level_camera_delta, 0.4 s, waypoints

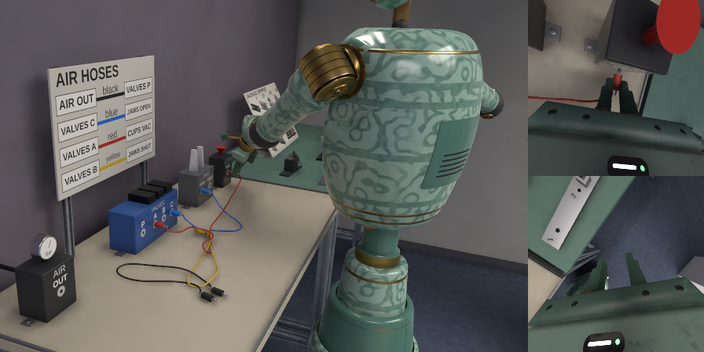R 464 476 1775, -8 94 33, 85 -11 51, 34. L -66 569 1679, -28 90 34, 32 -25 91, 13. Base. Camera 625, 2 32 95, 100 -6 0

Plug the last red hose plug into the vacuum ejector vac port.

R499500500500500500500 L491500503500500501487 B500500500
